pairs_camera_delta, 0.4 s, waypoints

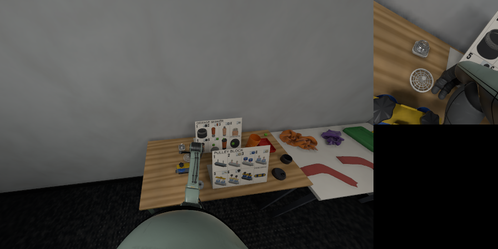R 45 283 983, -3 87 49, 11 -48 87, 68, tips -1 9 146, 30 96 150, 8 96 150, -13 49 79. Base. Head -5 43. Camera 976, 0 -73 -69

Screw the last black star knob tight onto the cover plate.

position x=-27 y=-20 z=-6 rotation rx=+0.4 ry=+1.2 rz=+1.3 grip=-9 thumb thumb_x=+39 thumb_y=+10 thumb_z=+2 middle middle_x=+0 middle_y=+1 middle_z=+0 ring ring_x=+0 ring_y=+0 ring_z=-1 | base forward=+0 left=+0 turn_left=+0.2
